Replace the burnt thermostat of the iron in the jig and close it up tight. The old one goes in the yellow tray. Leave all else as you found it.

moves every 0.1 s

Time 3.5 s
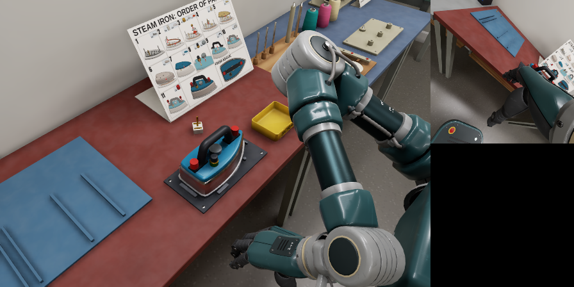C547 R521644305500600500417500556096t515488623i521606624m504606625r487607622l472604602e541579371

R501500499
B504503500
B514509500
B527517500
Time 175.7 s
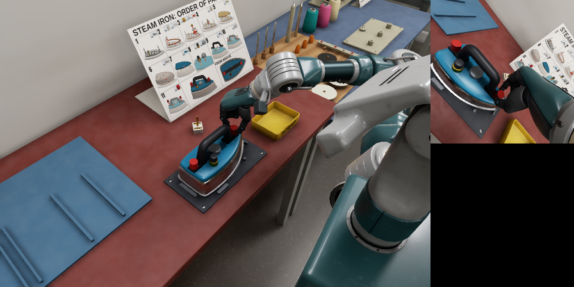C547 R513650408501600502408500540007t516531625i515562626m507545562r490543556l478542551e615615417

R500499498
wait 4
R501499499
hold
hold
hold
Rt500509498
hold
R500499499
hold
hold
hold
R500500498
hold
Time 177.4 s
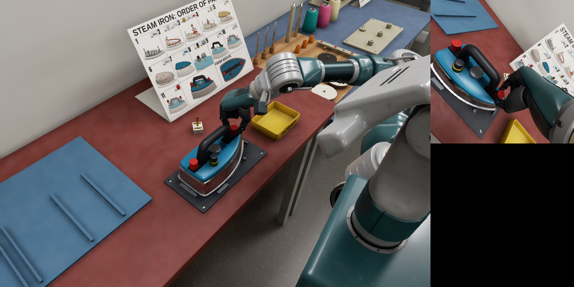C547 R513651408501600502408500540008t516531625i515563626m507545562r490543556l478542551e615615417

hold
Rt500508498i501492498
Rt500503499i501497499
Rt500499500i500501500
Rt500499500i500501500
Rt500498500i500502500
Rt500498500i500502500
Rt500497500i500503500
Rm500500502r500498502l500499501
Rt499499500m500498507r500498506l501498505
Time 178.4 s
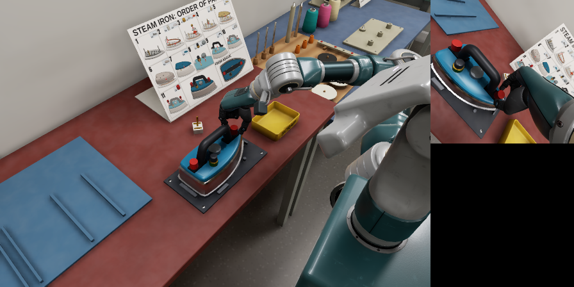C547 R513651408501600502408500540014t516527625i515566626m507545563r490542556l478541551e615615417

Ri500500499m500499508r500500505l500499504
Rt499501500m500499506r500500503l500499503
Rm500500505r500500502l500500502
Rm500500502r500500502
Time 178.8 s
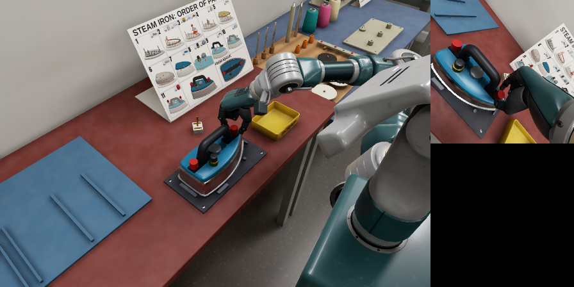C547 R513651408501600502408500540013t515527625i515567625m507543572r490541562l478540556e615615417

Rm500500502r500500502l501500502
Rm500500502r500500502
Rr500500502l500500502
Rr500500502
hold
Rr500499501l501499501
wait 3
R500499499
hold
hold
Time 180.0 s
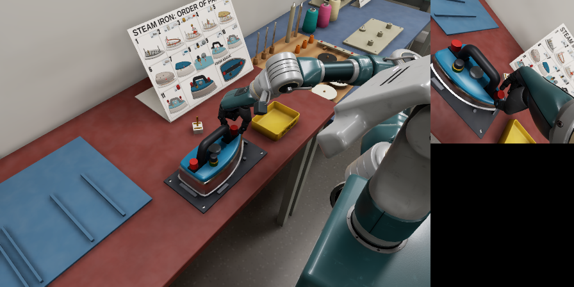C547 R513651408501600502408500540012t515528625i515567625m507543574r490540566l479539560e615615417

hold
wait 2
R500499498500506500500
R500499498500518500500
R500500498501526501500
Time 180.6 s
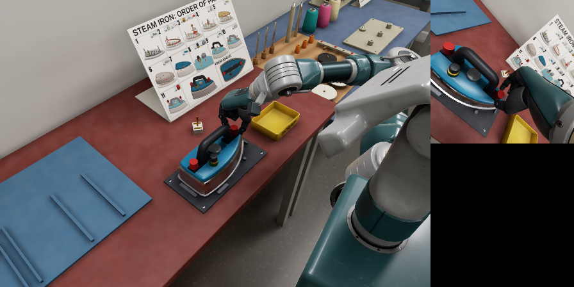C547 R513650408501600502417500555012t515528625i515567625m507543574r490540566l479539560e612614418

R500500499501529501500
R500499499501530501500
R500499499501531500500
R500499499500531500500
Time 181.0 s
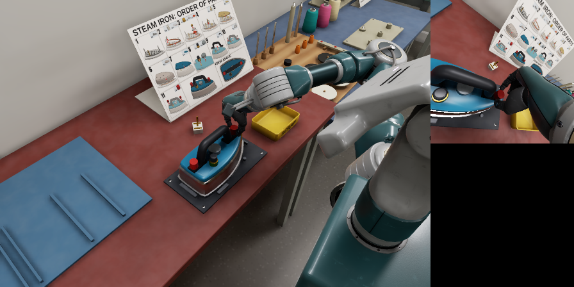C547 R513651408501600502449498586012t515528625i515567625m507543574r490540566l479539560e601611422

R499499499500530500500
R500499498501530500500
R500499498501524500500
R500499499500513500500
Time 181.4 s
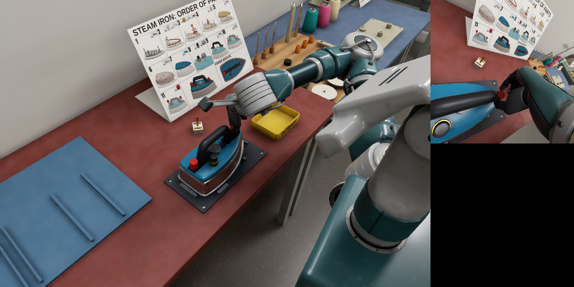C547 R513650408501600503485498599012t515528625i515567625m507543574r490540566l479539560e587608425

R501500499500504500500
hold
hold
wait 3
R500499498t500506500i500497501
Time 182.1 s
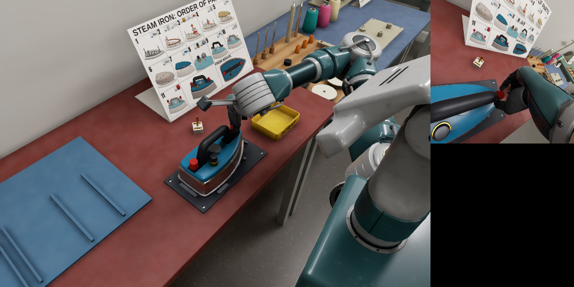C547 R513651408501600502486498599012t515528625i515567625m507543574r490540566l479539560e586608425

hold
Rt500504499i500496500
Rt500500499i500493499
Rt500504499i500497499
Rt501509498i501493498m500500499r500500499l500500499
Rt501513497i501491497m500500497r500500497l500500497
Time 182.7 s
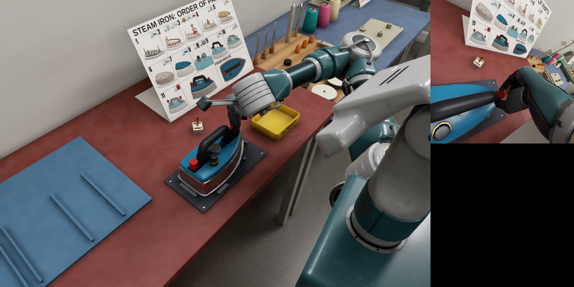C547 R513651408501600502486498599008t515530625i515562625m507543574r490540566l479539559e586608425

Rl501500497
Rt501511497m500500497r500500497
Rm500500497r500500497l501501497
Rm500500497
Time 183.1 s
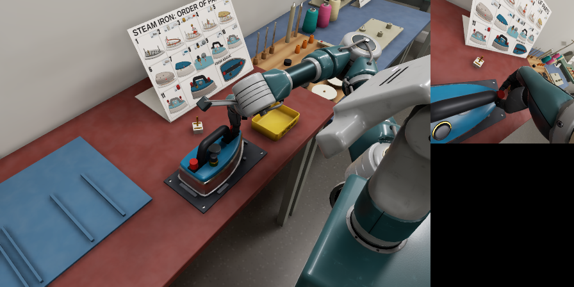C547 R513651408501600502486498599007t515531625i515562625m507543570r490540561l480539555e586608425

Rm500500497r500500497l500500498
Rm500500497r500501497l500500498
hold
Rm500500497r500501498l500501498
hold
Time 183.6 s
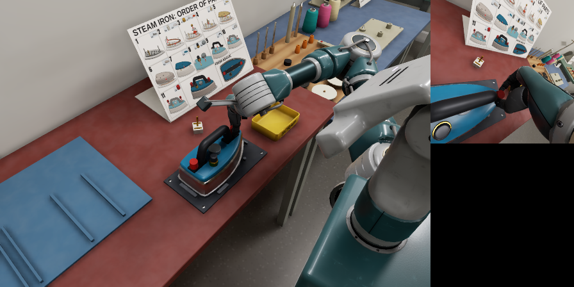C547 R513651408501600502486498599007t515531625i515562625m507544566r490541558l479540552e586608425

hold
Rm500501498r500501499l500501499
hold
hold
Rr500501499l500501500
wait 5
R500499499500494500500
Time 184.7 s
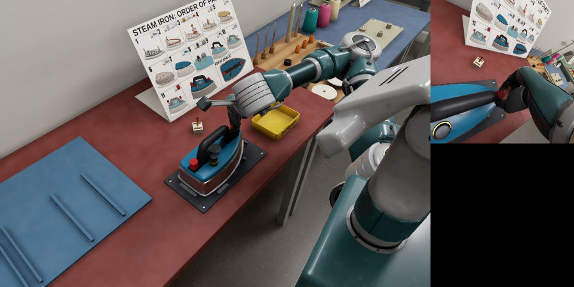C547 R513651408501600502486498599007t515531625i515562625m507545563r490543556l478542551e586608425

R500499499500482499500
R501499499500473499500
R501499499500470500500
R500499498500470500500
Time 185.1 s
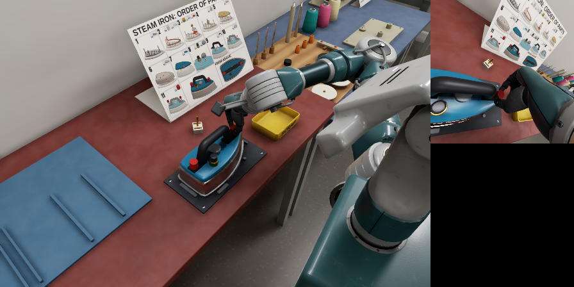C547 R513651408501600502454498589007t517531625i515562625m507545563r490543556l478542551e597611423

R500499498500469500500
R500499498499469500500
R501499499499470500500
R500499499500470500500t498510497
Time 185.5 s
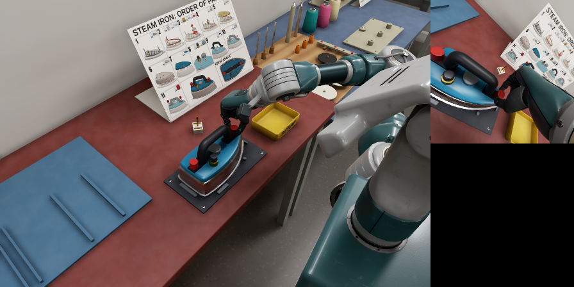C547 R513650408501600502420500559007t517532625i515562625m507545563r490543556l478542551e610614419

R500499499500475500500
R500499499500487500500
hold
hold
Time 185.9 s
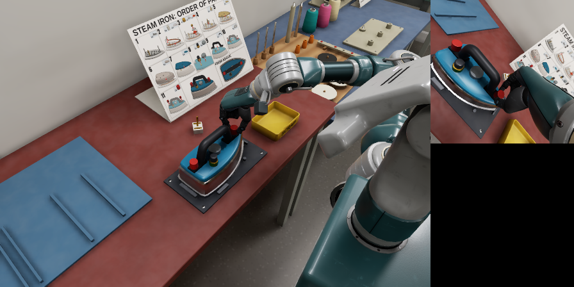C547 R513650408501600503408500540007t516532625i515562625m507545563r490543556l478542551e614616417

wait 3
R500498499
hold
hold
R500497498
hold
R500500499
Rt497510497
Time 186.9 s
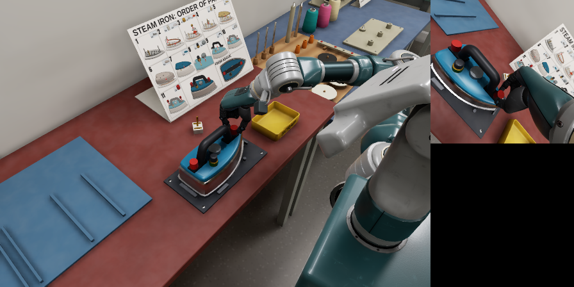C547 R513650408501600503408500540007t516532625i515562625m507545563r490543556l478542551e615616417

hold
R500499499
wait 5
Rt501510498
hold
hold
hold
hold
R500500498
hold
hold
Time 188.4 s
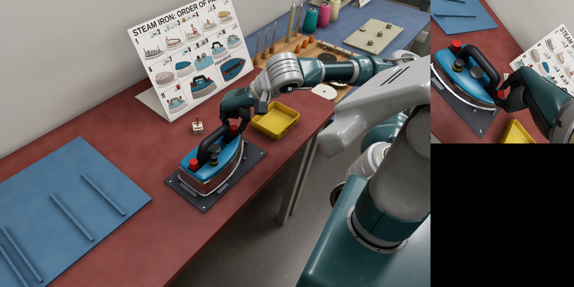C547 R513650408501600503408500540007t516531625i515562625m507545563r490543556l478542551e614616417

Rt500508497i501493498
Rt500503499i500497499
Rt500499500i500501500
Rt500499500i500501500
Rt500498500i500502500
Rt500498500i500502500
Rt500497500i500503500
Ri500501500m500499503r500499502l500499502
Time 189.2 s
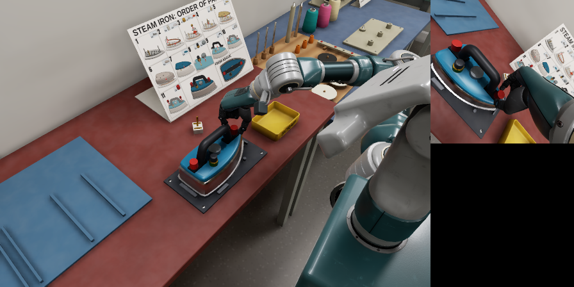C547 R513651408501600503408500540013t516527625i515566625m507545563r490543556l478542551e614616417

Rm500500506r500497503
Rt499500500m499500506r500498506l501498505
Rm499500504r500499504l500499503
Rm499501503
